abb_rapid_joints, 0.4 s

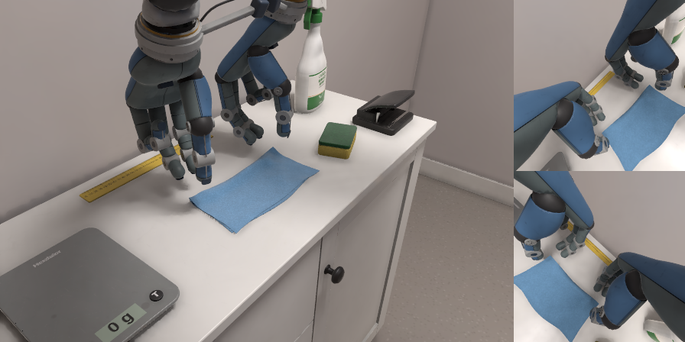R joints 113 -15 4 55 2 -40 3, 826 -45 65, -35 -7 -94, 92 19 -35, 43, tips 26 40 198, 42 110 199, 11 109 200, -18 65 107. L joints 116 -5 7 64 -2 -33 -6, 831 148 70, -30 8 -95, -92 24 31, 44, tips 27 -40 198, 42 -110 200, 11 -110 200, -19 -65 107. Torso joints 249. Camera 341 564 472, 54 -64 -55, -77 -64 -1
T_ROB_R: MoveAbsJ [113.1,-15.3,3.7,55.3,1.9,-40.1,2.7], vmax, fine, tool0;
T_ROB_R: g_MoveTo 43.4;
T_ROB_R: Set_thumb [26.4,40.3,197.9];
T_ROB_R: Set_index [41.9,109.8,199.4];
T_ROB_R: Set_middle [11.1,109.3,199.6];
T_ROB_R: Set_ring [-18.4,64.7,106.6];
T_ROB_L: MoveAbsJ [116.5,-5.3,6.5,63.8,-2.4,-33.3,-6.0], vmax, fine, tool0;
T_ROB_L: g_MoveTo 44.1;
T_ROB_L: Set_thumb [26.7,-39.7,198.0];
T_ROB_L: Set_index [42.1,-109.9,200.1];
T_ROB_L: Set_middle [11.0,-109.6,199.7];
T_ROB_L: Set_ring [-18.5,-64.7,106.8];
Set_torso [249.5];

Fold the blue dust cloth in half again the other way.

T_ROB_R: MoveAbsJ [122.7,-11.3,7.6,73.3,1.3,-23.8,-2.7], vmax, fine, tool0;
T_ROB_R: g_MoveTo 43.7;
T_ROB_R: Set_thumb [26.3,40.4,197.9];
T_ROB_R: Set_index [42.0,110.2,199.8];
T_ROB_R: Set_middle [11.0,109.5,199.9];
T_ROB_R: Set_ring [-18.4,64.7,106.7];
T_ROB_L: MoveAbsJ [119.3,3.6,15.8,72.8,-6.8,-24.9,-21.6], vmax, fine, tool0;
T_ROB_L: g_MoveTo 44.3;
T_ROB_L: Set_thumb [27.0,-40.1,198.2];
T_ROB_L: Set_index [42.1,-109.8,200.1];
T_ROB_L: Set_middle [11.0,-109.7,199.7];
T_ROB_L: Set_ring [-18.5,-64.7,106.9];
